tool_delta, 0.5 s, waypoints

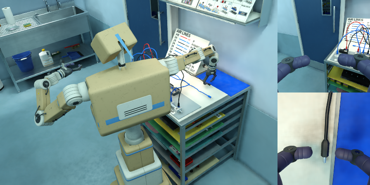R 435 1125 1623, -8 99 12, 84 0 55, 32, tips 0 -25 130, 0 24 130. L -506 780 1485, 48 9 87, 87 0 -48, 40, tips 0 29 130, 0 -28 131. Base. Camera 1157, -6 58 81, 99 10 0

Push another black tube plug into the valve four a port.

R497501521500500500491t500504500i500494499 L500500500500500500499t500500500i500500500 B500500500
